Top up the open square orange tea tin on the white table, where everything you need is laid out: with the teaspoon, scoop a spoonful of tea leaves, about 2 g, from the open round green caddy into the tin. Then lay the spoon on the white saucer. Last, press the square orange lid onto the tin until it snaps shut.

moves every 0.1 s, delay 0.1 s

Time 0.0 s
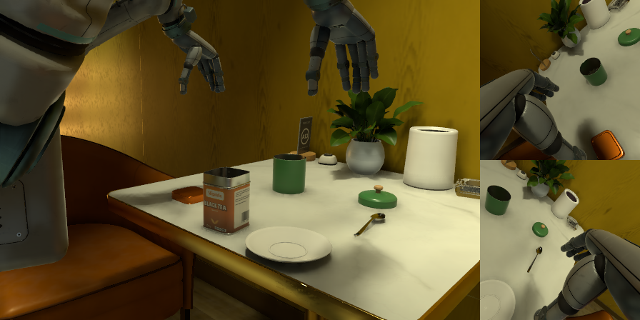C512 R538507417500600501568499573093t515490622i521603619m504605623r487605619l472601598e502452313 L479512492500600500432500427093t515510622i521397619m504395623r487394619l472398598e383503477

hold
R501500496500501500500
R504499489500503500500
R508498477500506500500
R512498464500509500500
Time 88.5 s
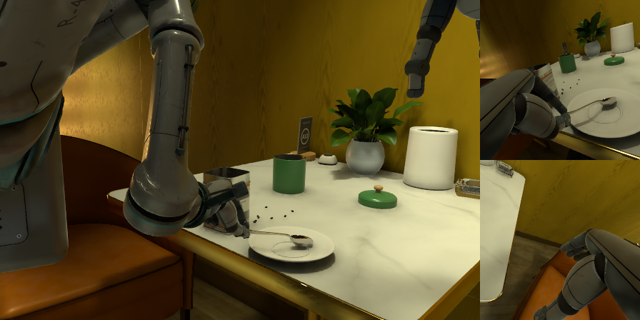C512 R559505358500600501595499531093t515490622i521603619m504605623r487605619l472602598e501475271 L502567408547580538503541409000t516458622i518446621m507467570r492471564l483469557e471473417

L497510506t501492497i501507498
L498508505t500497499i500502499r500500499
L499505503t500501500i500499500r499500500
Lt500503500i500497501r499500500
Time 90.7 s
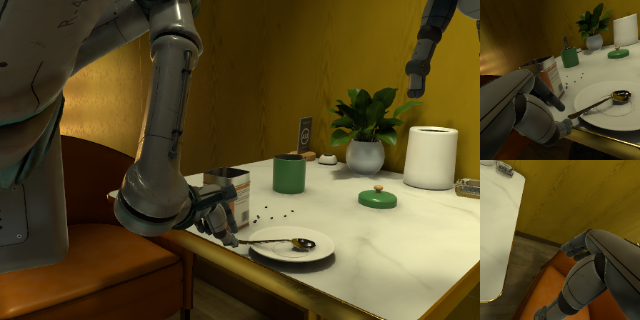C512 R559505357500600501595499531093t515490622i521603619m504605623r487605619l472602598e501475271 L498566409542584533503535406002t515468622i516437622m506464587r491468578l482468570e468470425

L510470504484488510500
L517473510483480508500
L523476516483472507500
L526478521484466506500
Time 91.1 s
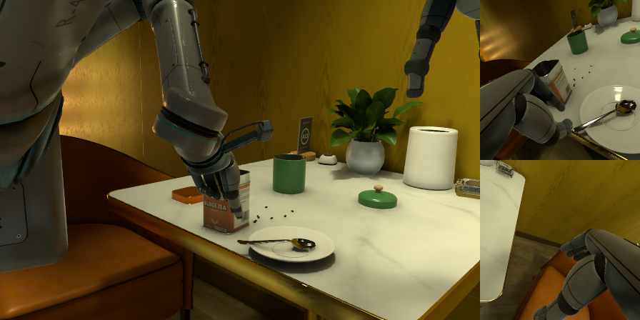C512 R559505358500600501595499531093t515490622i521603619m504605623r487605619l472602598e501475271 L502554412525595518522512403002t515468622i516437622m506464587r491468578l482468570e459468441

L525481522486463504500
L521484522489462503500
L515489522493461502500
L510492523496460501500
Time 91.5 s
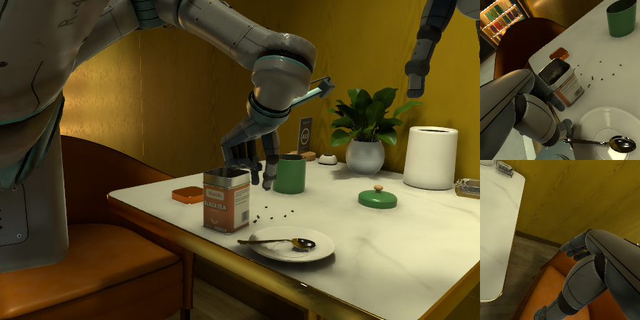C512 R559505358500600501595499531093t515490622i521603619m504605623r487605619l472602598e501475271 L511546421511599508571498430002t515468622i516437622m506464587r491468578l482468570e459471445

L508494523498461500500e504515509
L508495524499461500500
L507497524499460501500
L507498522499460501500
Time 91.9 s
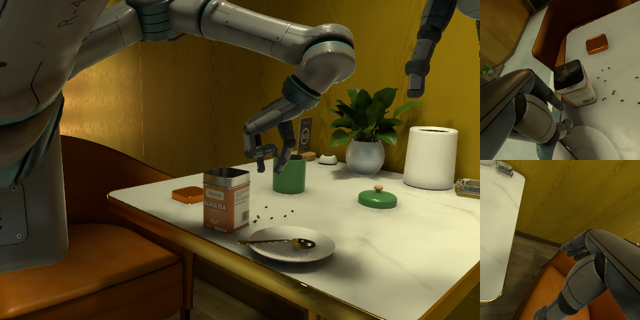C512 R559505358500600501595499531093t515490622i521603619m504605623r487605619l472602598e501475271 L515543431505599510599497483002t515468622i516437622m506464587r491468578l482468570e461478449

L506501520500460501500
L505504518500461501500
L505507518501460500500
L504509518502460501500
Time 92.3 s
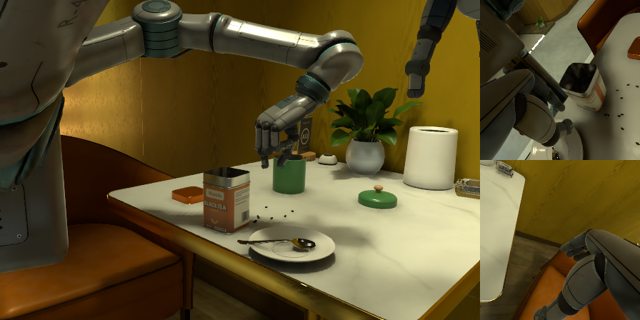C512 R559505357500600501595499531093t515490622i521603619m504605623r487605619l472602598e501475271 L517544440497599510590499544002t515468622i516437622m506464587r491468578l482468570e460487456

L504509519502460501500
L504508519501460501500
L504509518501459501500
L504512517501460501500
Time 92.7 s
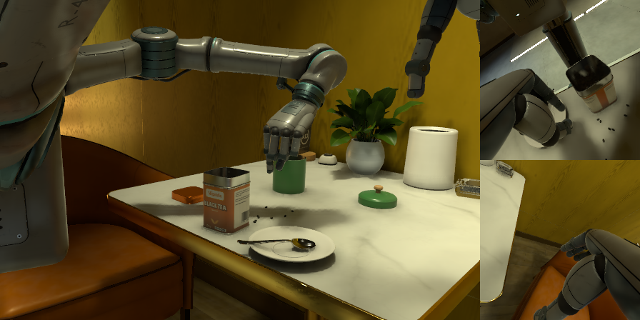C512 R559505358500600501595499531093t515490622i521603619m504605623r487605619l472602598e501475271 L518548448489599508548499588002t515468622i516437622m506464587r491468578l482468570e454498465

L505516516501459502500
L506519514500460503500
L506520513500460503500
L507521513500460502500
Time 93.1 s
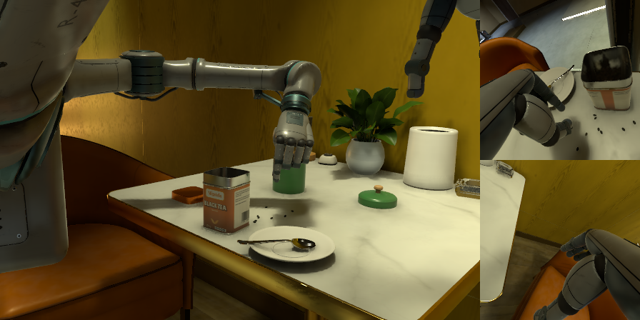C512 R559505358500600501595499531093t515490622i521603619m504605623r487605619l472602598e501475271 L520556454481598499488498599002t515468622i516437622m506464587r491468578l482468570e445507473

L508525512500461501500
L509527511500464500500
L509524508500471500500
L507517504500482499500
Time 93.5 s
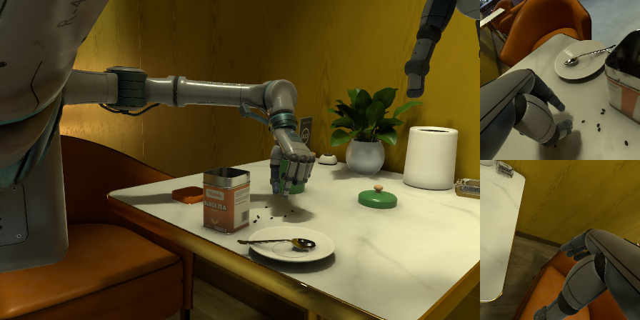C512 R559505358500600501595499532093t515490622i521603619m504605623r487605619l472602598e501475271 L524566460482598488436497577002t515468622i516437622m506464587r491468578l482468570e435514477

L504509501500491499500
hold
hold
hold
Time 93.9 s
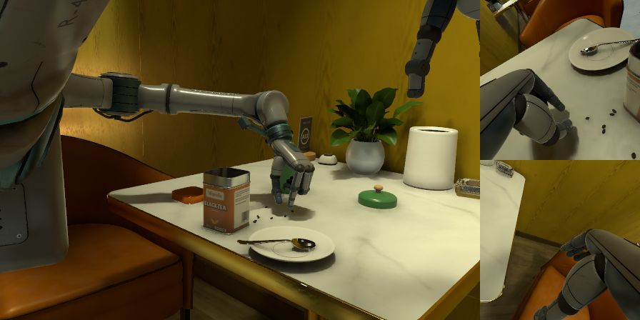C512 R559505358500600501595499531093t515490622i521603619m504605623r487605619l472602598e501475271 L525570460484598486427498568002t515468622i516437622m506464587r491468578l482468570e433516478

Lt500502500i500497500
Lt499510502i499487501
Lt499525503i499473500
Lt500532502i499466497
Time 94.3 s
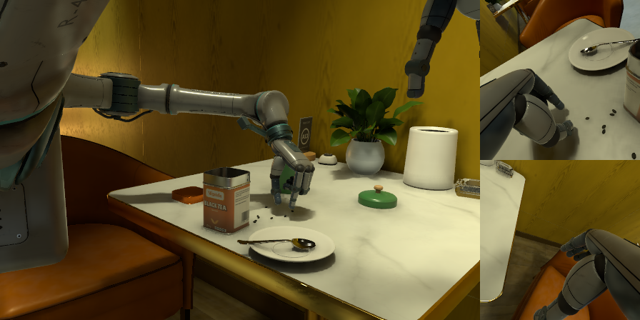C512 R559505358500600501595499531093t515490622i521603619m504605623r487605619l472602598e501475271 L525570460484598486427498568018t514477624i515425623m506464587r491468578l482468570e433516478

Lt501530499i501472495
Lt501520497
Lt500512497
hold
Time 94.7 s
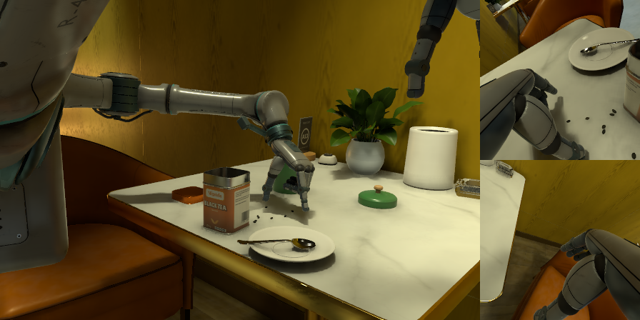C512 R559505358500600501595499531093t515490622i521603619m504605623r487605619l472602598e501475271 L525570460484598486427498568062t515507622i516398619m506464587r491468578l482468570e433516478

hold
L500507500t500488500i499511503
L500514500
L500518501501500499500t500488500i499511503
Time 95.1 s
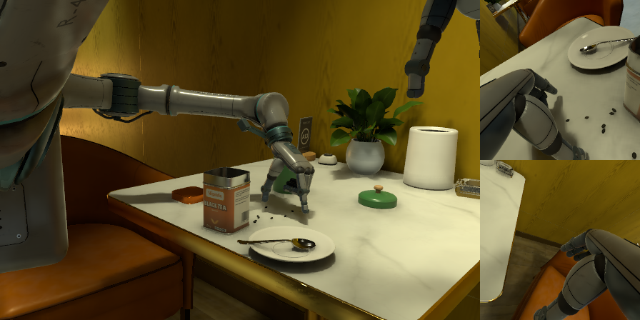C512 R559505358500600501595499531093t515490622i521603619m504605623r487605619l472602598e501475271 L525573460484598486427498568052t515501622i515405621m506464587r491468578l482468570e433517477

L500519501t500491495i500509496
L500515501t500489487i500512486
L500513500i501511483
L500511501t500489489i502513487
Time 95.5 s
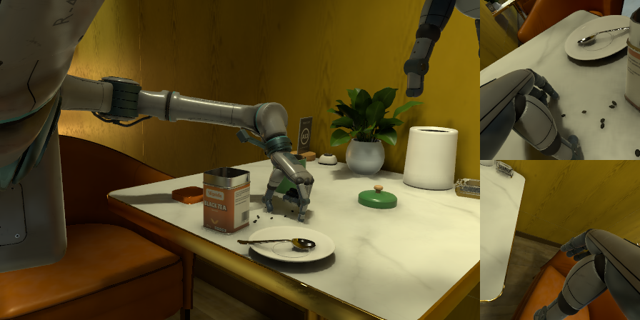C512 R559504357500600501595499531093t515490622i521603619m504605623r487605619l472602598e501475271 L526578460485598487427498568033t515488612i515417611m506464587r491468578l482468570e434519477

Lt501488492i502512494
Lt501487495i501511499
Lt501488497i501512499
Lt500495500i500501500
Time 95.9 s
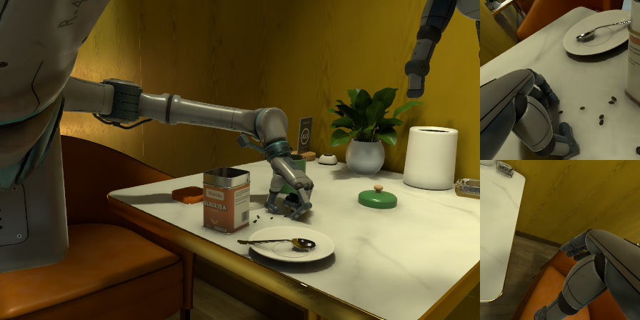C512 R559505357500600501595499531093t515490622i521603619m504605623r487605619l472602598e501475271 L526579460485598487427498568012t517475604i517431605m506464586r491468578l482468570e434519477

Lt500498499i500503499m500500499r500501498l501500499
Lt500501500i500503500m500500501r500501500l500500501
L500501499t501499500
L500502498t501497500m500500501r500500501
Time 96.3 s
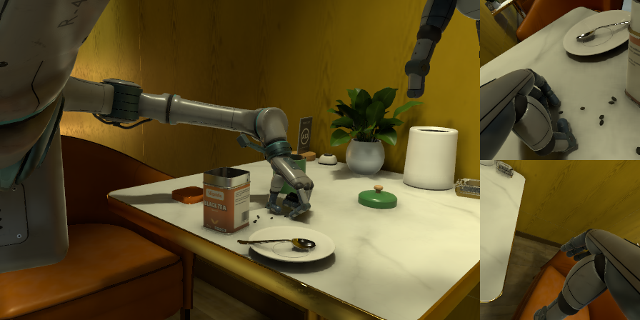C512 R559505358500600501595499531093t515490622i521603619m504605623r487605619l472602598e501475271 L526579460485598487427498568009t517473604i518434605m506464587r491469578l481468570e434519477

L500502498t500500499i500501499
L499503499t500497498i501504498m500500498r500500498l501500499
Lt500496498i501505497m500502496r500501496l502501496
Lt500497499i500503499m500502496
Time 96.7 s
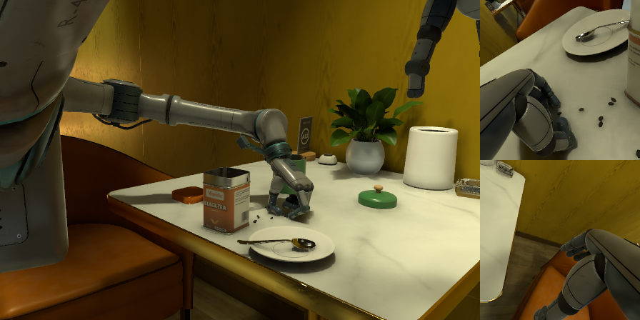C512 R559505358500600501595499531093t515490622i521603619m504605623r487605619l472602598e501475271 L525580460485598487427498568003t517470603i519438603m506465585r491469577l482468569e433520477

L500501500t500497500i500503500m500502496r500501496l502501496
Li500502500m501502496r500501496l502500496
L500501500m501502496r500501496l501500496
Lt500499500m500501496r500501496
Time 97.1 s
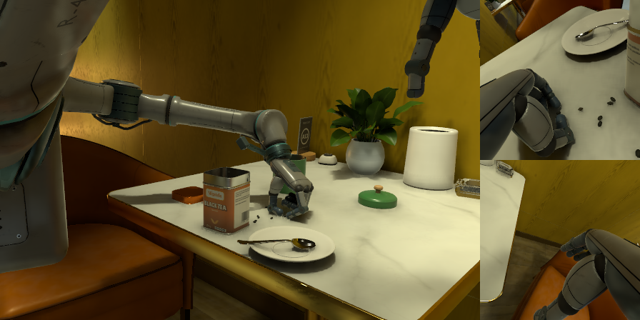C512 R559505358500600501595499531093t515490622i521603619m504605623r487605619l472602598e501475271 L525580460485598487427498568000t517467603i519441603m507467580r492470573l483469564e433520477

Lt500499500i500501500m500500498r500501496
Lr500500497
Lt500498500i500502500m500499499
L500502500
Lt500497500i500502499m500500498r500500497
Lt500497500i500503499m500500498l501500499
Lt500497500m500500497r500500496
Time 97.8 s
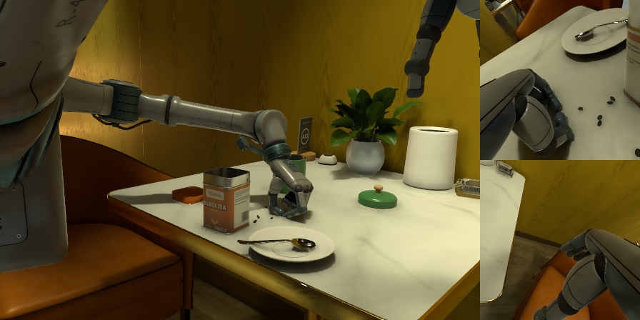C512 R559505358500600501595499531093t515490622i521603619m504605623r487605619l472602598e501475271 L525581460485598487427498568000t518463602i519444602m507467576r492471570l483469561e433520477

Lt500497500i500503499l501500499
Lt500497500i500503499m500500498r500500497l501500499
L500500500r500500497
Lt500497500m500500499r500500497
Li500502499
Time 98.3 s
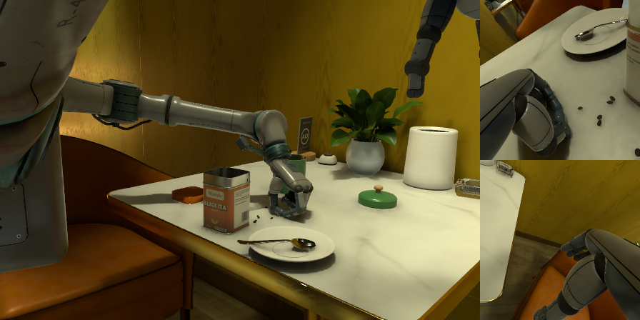C512 R559505358500600501595499531093t515490622i521603619m504605623r487605619l472602598e501475271 L525581460485598487427498568000t518459602i520447601m507467573r492471567l483469559e433520477

hold
Lt500498500r499500498
hold
Li500502499
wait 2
Lt500498499i500503499
hold
L501498500
L501494501t500497500
L501487503
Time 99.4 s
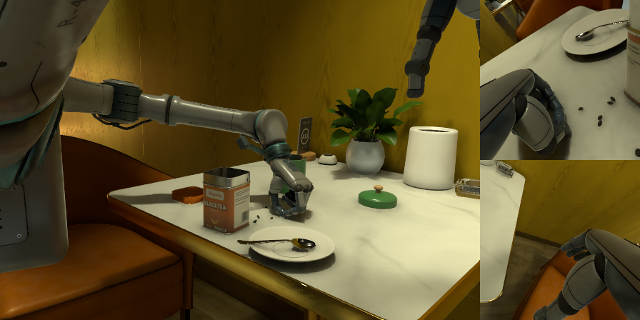C512 R559505358500600501595499531093t515490622i521603619m504605623r487605619l472602598e501475271 L526579460485598487427498568000t517459602i520448602m507467573r492471567l483469559e433519477

L501481506t501497499
L502476512500499499500i501503498
L503473519502497499500
L505473530505494497500
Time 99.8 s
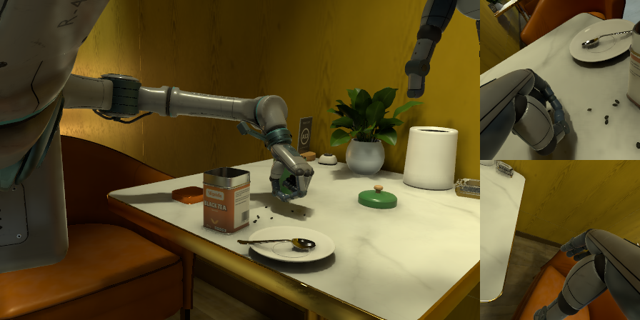C512 R559505358500600501595499531093t515490622i521603619m504605623r487605619l472602598e501475271 L526569465486598488426498567000t518459603i520448602m507467573r492471567l483469559e433515478

L506475539507492496500
L506476544508491495500i500503498
L506477545509490494500
L506482545510490494500
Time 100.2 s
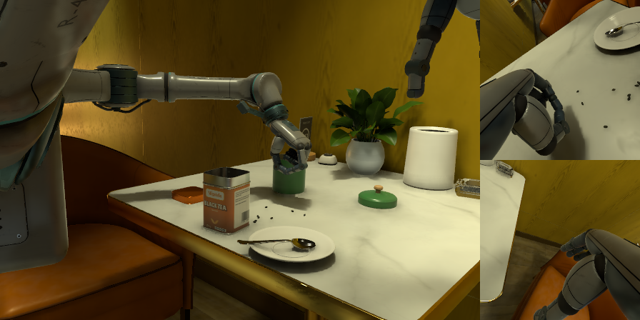C512 R559505358500600501595499531093t515490622i521603619m504605623r487605619l472602598e501475271 L529559484494600498417496556000t518459603i520448602m507467573r492471567l483469559e431510478

L506489544509490494500
L506497544509490494500
L506501544509490494500
L505501535508491495500
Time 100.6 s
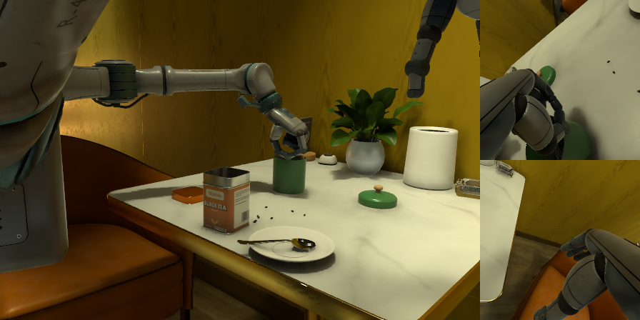C512 R559505358500600501595499531093t515490622i521603619m504605623r487605619l472602598e501475271 L532556505502599511409497542000t518459603i520448602m507467573r492471567l483469559e431509478

L504499524506494497500
L502499513504497498500
hold
hold
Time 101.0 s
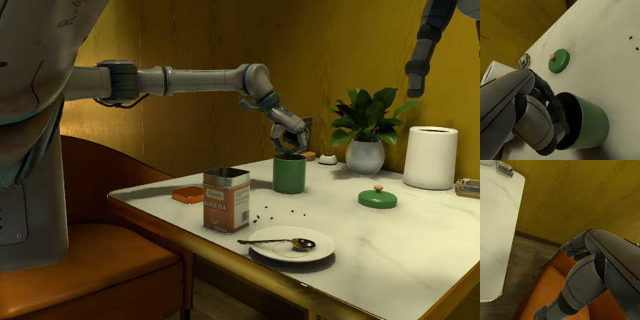C512 R559505358500600501595499531093t515490622i521603619m504605623r487605619l472602598e501475271 L533556512504598517407498536000t518459603i520448602m507467573r492471567l483469559e432509478

hold
L495500491499502501500i500502499m500500501r500499499l500500502
L490499480497504501500t500501500i500498500m500500505r500500503l500499505
L484497468496505502500t500507501i499492502m500499506r500501506l500500507
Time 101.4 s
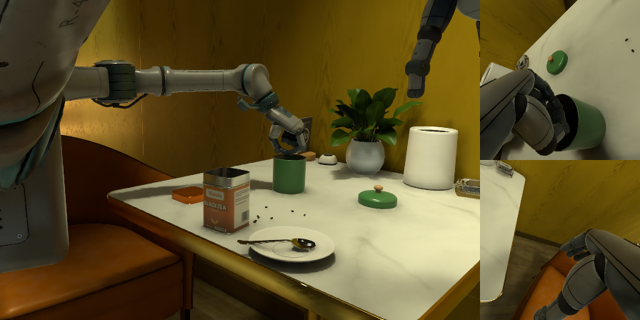C512 R560505358500600501595500531093t515490622i521603619m504605623r487605619l472602598e501475271 L531556507504599516408498539000t518459603i520447602m507467574r492471567l483469560e429509479

L480498458496507503500t500505502m499497511r499498509l500499509
L481506457495509503500t500509502i498490502l500499505
L483517460494509503500m499498507r499498505l500498504
L486527465493509504500m500499503l500499502
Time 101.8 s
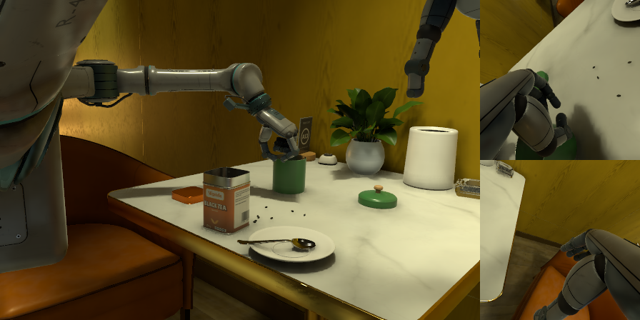C512 R559505357500600501595499531093t515490622i521603619m504605623r487605619l472602598e501475271 L523559489502600509413497550002t518467605i518437604m506464585r491469577l482468568e419510481

L488532470494509504500t500502499l500499502
L490532475495507503500l500500502
L491531481497504502500t500500499
L494527488
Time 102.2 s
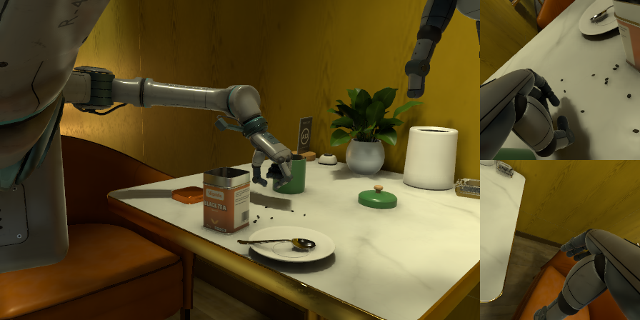C512 R559505358500600501595500531093t515490622i521603619m504605623r487605619l472602598e501475271 L518572477498600502419497558004t518469604i518435605m506464586r491469578l482468570e417514481

L496522494499501500500e498511499
L498515497
L499509499
L500504500
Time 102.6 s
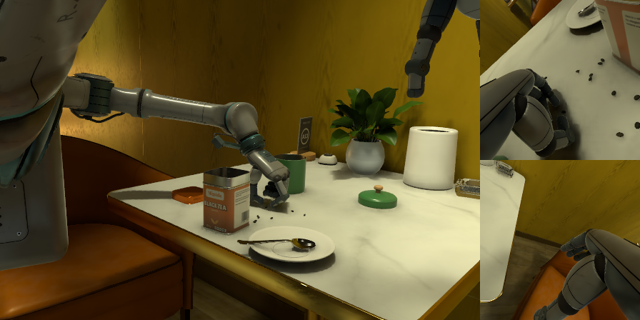C512 R559505358500600501595499531093t515490622i521603619m504605623r487605619l472602598e501475271 L517579476498600501419498559004t518469604i518435605m506464586r491469578l482468570e417517481

L500501500
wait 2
L500500500
L500501500
L500502499
L500503500
hold
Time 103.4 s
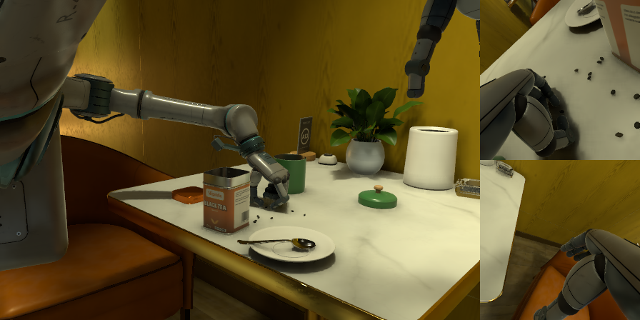C512 R559505357500600501595499531093t515490622i521603619m504605623r487605619l472602598e501475271 L517580476498600501419498559004t518469604i518436604m506464586r491469578l482468570e417517481

L500502500
Lt500495500i501504500
L500501500
hold
Li500504500
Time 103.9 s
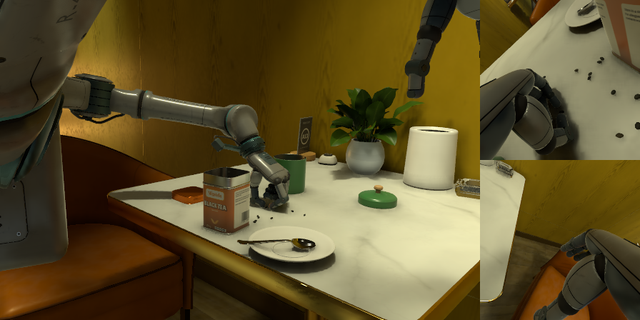C512 R559505358500600501595499531093t515490622i521603619m504605623r487605619l472602598e501475271 L517580475498600501419498559000t518465604i519440604m506464586r491469578l482468570e417517481

Lt500499500i500504500
Lt500502500i500504500
Lt500504500i501504499
Li501504499
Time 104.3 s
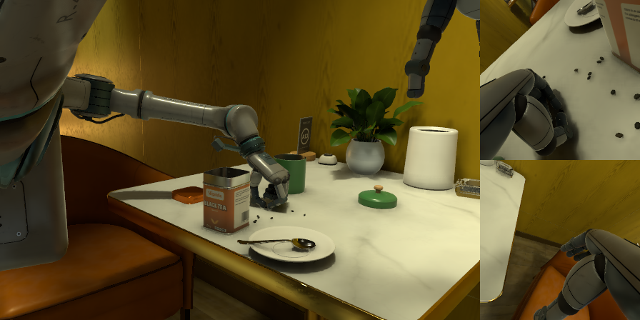C512 R559505358500600501595499531093t515490622i521603619m504605623r487605619l472602598e501475271 L517580475498600501419498559000t518465604i519444603m506464586r491469578l482468570e417517481

Lt500497499i500501499r500500499
Lt500494498i500502498m500502496r501501496l501500497
Lt500494498l502501496
L500501500t500496499i500502499m500502496r501501496
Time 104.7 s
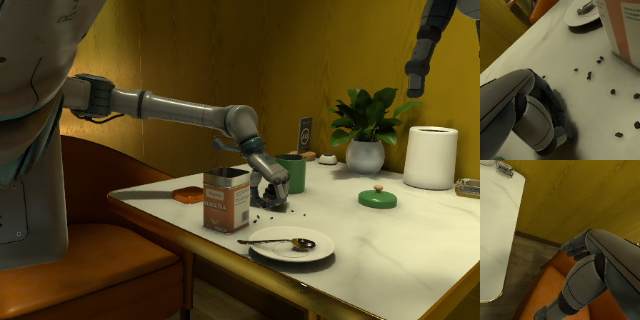C512 R559505358500600501595499531093t515490622i521603619m504605623r487605619l472602598e501475271 L517580475498600501419498559000t518462602i520447601m506465584r492470576l482468567e417517481

Lt500498502i501503501m500499503r500499502l500499504
L500501500t500497502m500498504
Lt500497501i501503500l499499504
Lt500497501i500503499
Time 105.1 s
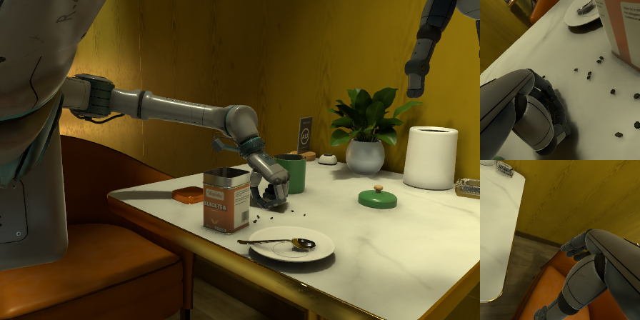C512 R559504357500600501595499531093t515490622i521603619m504605623r487605619l472602598e501475271 L517580475498600501419498559000t518460604i521449603m506464586r492468578l482468570e417517481

Lt500497500
Lt500497500
Lt500500499i500502498
Lt501498498i501504497m500501498r500501497l501500498
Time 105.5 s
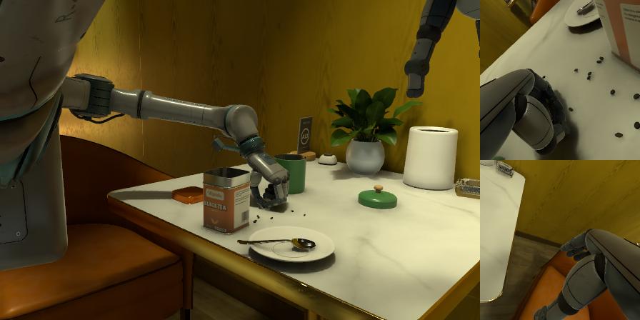C512 R559505357500600501595499531093t515490622i521603619m504605623r487605619l472602598e501475271 L517580475498600501419498559000t517459604i520449603m506464587r492468578l482468570e417517481

L500500500t501497497i501505496m500502496r500501496l501501496
L500498501m500502496r500501496l502501496
L500496501i499501498m500502496r500501496l501501496
L500493500m500502496r500501496l501501496
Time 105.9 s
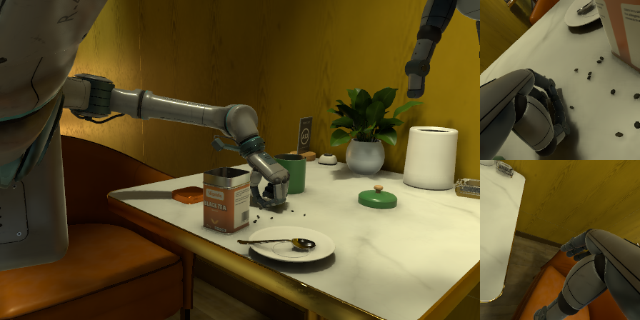C512 R559505358500600501595499531093t515490622i521603619m504605623r487605619l472602598e501475271 L517580476498600501419498559000t517460603i521450602m506466582r492470575l483469566e417517481

L500490500m500501496r500501496l501501496
L500491500m500501496r500501496l501500497
L500493499m500501496r500501496l501500498
L500496499m500501496r500501496l500500498
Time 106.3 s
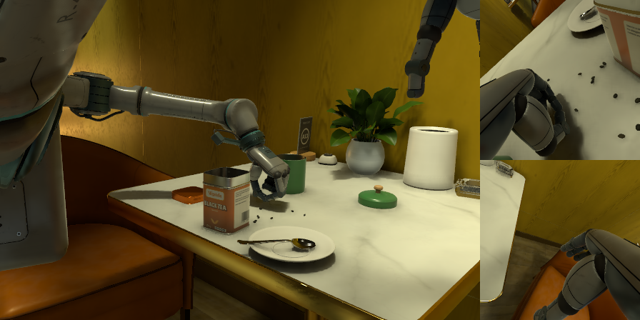C512 R559505358500600501595499531093t515490622i521603619m504605623r487605619l472602598e501475271 L517576475498600501419498559000t517460603i520449601m507467578r492471570l484470561e416516481

Lm500501496r500501496l500500498
Lm500500497l500499499
Lm500500497r500500497
hold
L498500499t500499499i500499500m500499501r500499500l500500502
L495501497499500501500t500504502i499493502m500499503r500500503l500500505
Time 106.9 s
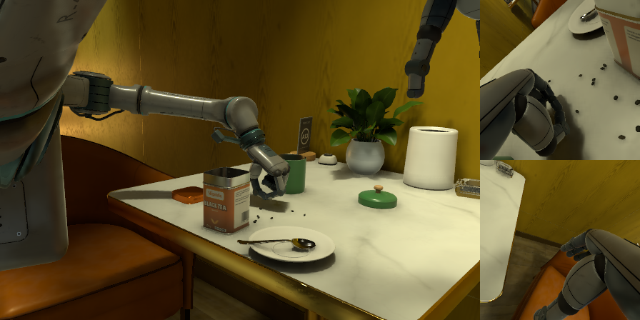C512 R559505358500600501595499531093t515490622i521603619m504605623r487605619l472602598e501475271 L517575475498600501419498559000t517460603i520449601m507468573r492471567l483469559e416515481

L491504495497499502500t500508501i498488503m500497510r499498509l500499509
L490507493497499502500i498489503m500498507l500499506
L493508496498500501500t500507502r499498506
L497508499t500503500m500499503r500499503l500499502
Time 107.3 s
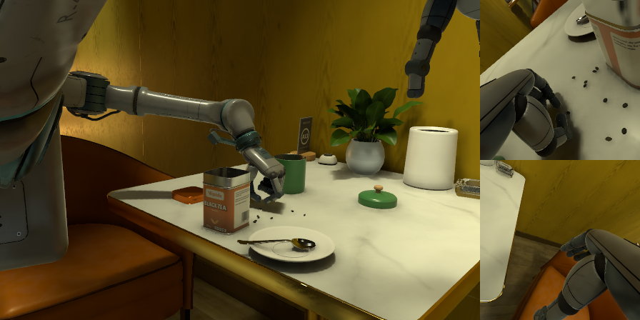C512 R559505358500600501595499531093t515490622i521603619m504605623r487605619l472602598e501475271 L513577473496600498419498559000t517467604i518437604m507465581r491470575l482468566e413516482

L500506500l500499502
Lm499499503l500499504
Lm499499503
Ll500500502
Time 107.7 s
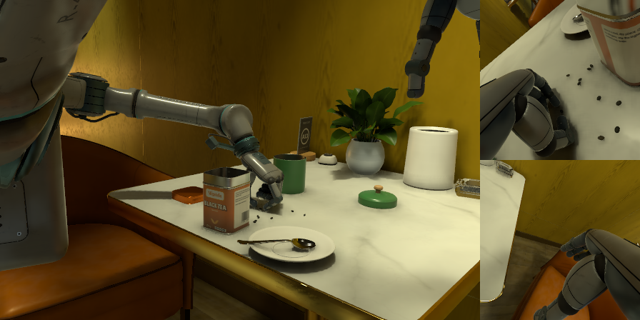C512 R559505358500600501595499531093t515490622i521603619m504605623r487605619l472602598e501475271 L513579473496600497419498559004t517469604i518436605m506464585r492469578l482468570e414516481

hold
L501500500m500500502l500500501
L501501499
L501502499
L501503499
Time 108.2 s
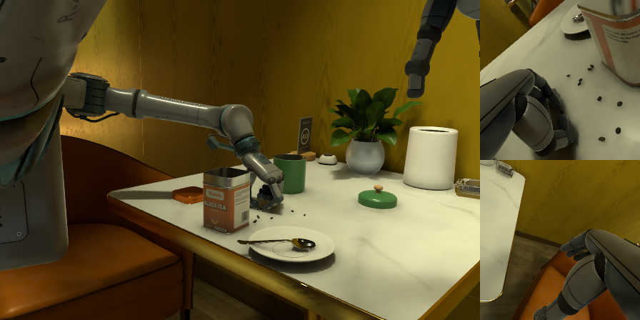C512 R559505358500600501595499531093t515490622i521603619m504605623r487605619l472602598e501475271 L513580473496600497419498559004t517469604i518436605m506464587r492469578l482468570e414516481

L500502500
Lt500497500i500503500
Lt500495500i501504500
hold
Li501504500
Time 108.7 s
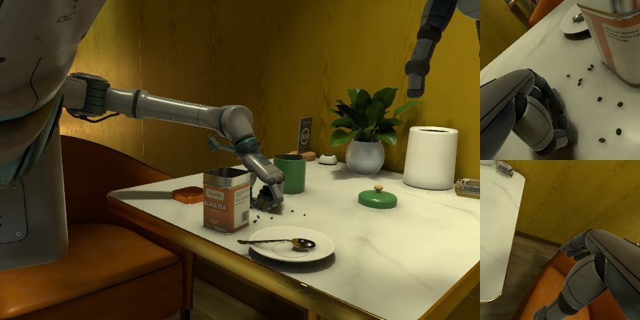C512 R559505357500600501595499531093t515490622i521603619m504605623r487605619l472602598e501475271 L513580472496600497419498559000t517466604i519439604m506464587r492469578l482468570e414517481

Lt500498500i500503500
hold
hold
Lt500499498i500503498m500500498r500500498l500500499
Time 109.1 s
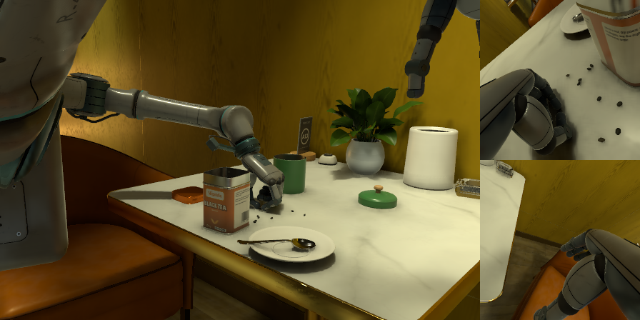C512 R559505357500600501595499531093t515490622i521603619m504605623r487605619l472602598e501475271 L513580472496600497419498559000t517463604i519442604m506464587r492469578l482468570e414517481

Lt501498498i501504498m500502496r500501496l501501496
Lm500502496
Lt500500501i500498501m500499502r500500501l500500502
L500500500m500499503l500499502
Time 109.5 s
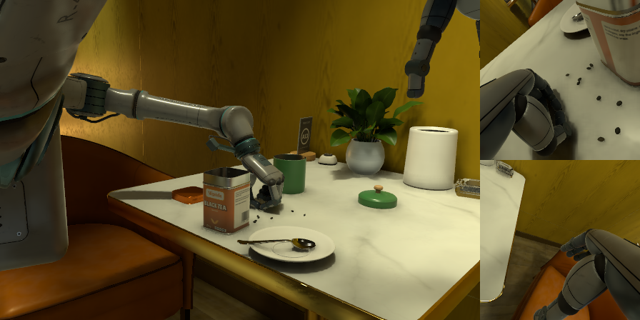C512 R559505358500600501595499531093t515490622i521603619m504605623r487605619l472602598e501475271 L513580473496600497419498559000t518461602i520446602m506466583r492470575l483469566e414517481

hold
Lm500499501l500499502
Li499499501
hold
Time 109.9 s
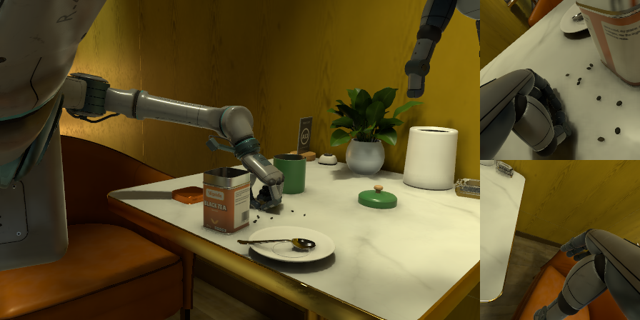C512 R559505358500600501595499531093t515490622i521603619m504605623r487605619l472602598e501475271 L513580473496600497419498559000t518461603i520443603m506464587r492469578l482468569e414517481

Ll500500501
hold
hold
L500498500
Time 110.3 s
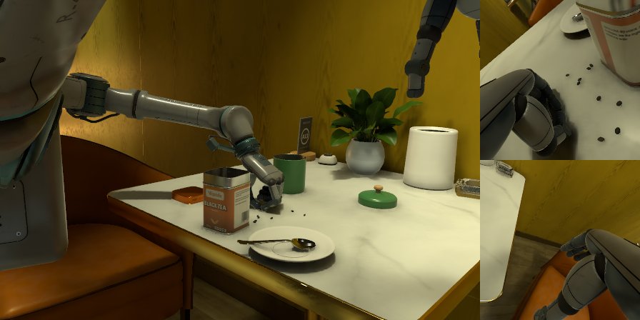C512 R559505358500600501595499531093t515490622i521603619m504605623r487605619l472602598e501475271 L513580473496600497419498559000t518462604i519443603m506464587r492469578l482468570e414517481

L500496500
L501493500
L500491500
L500491500
